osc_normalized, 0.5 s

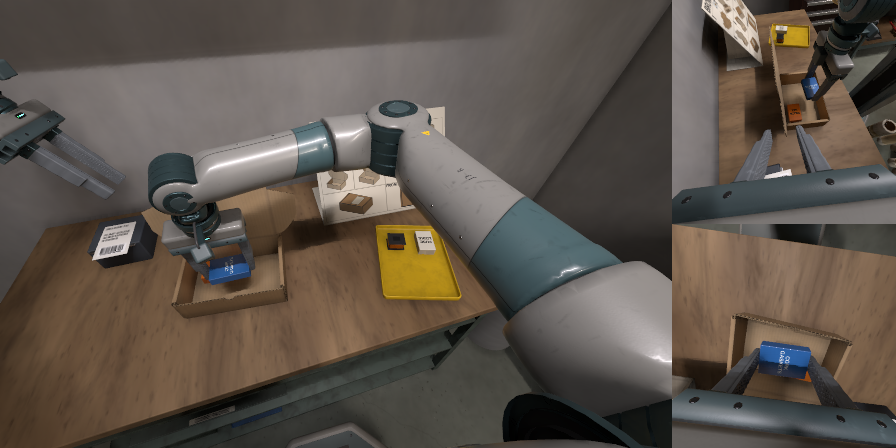R 521 129 970, 13 0 -99, -3 100 -1, 83. L 663 320 1130, -10 -54 -84, -99 5 9, 44. Base. Head -14 46. Camera 135 -17 1465, 67 -17 -72, -24 -97 0

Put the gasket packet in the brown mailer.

[0.017, 0.167, -0.033, -0.002, -0.001, -0.049, -0.16, 0.000, 0.000, 0.000, 0.000, 0.000, 0.000, 0.31, 0.000, 0.000, 0.000, 0.000, 0.000]
